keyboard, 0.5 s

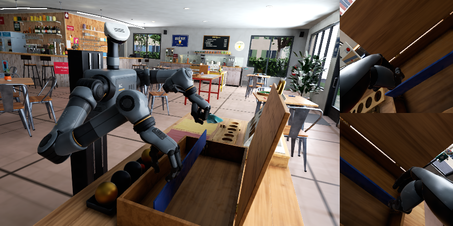R 2 328 566, 0 100 0, 93 0 -38, 30, tips 17 23 124, 26 70 125, 6 70 125, -15 70 121. L 149 290 924, 0 100 0, -92 -1 38, 0, tips 38 -62 104, 25 -42 65, 6 -40 64, -13 -37 59. Base. Camera 495, 1 26 97, 100 -6 0

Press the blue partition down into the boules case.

R> a34 r11 w69 L> d24 f4 w15
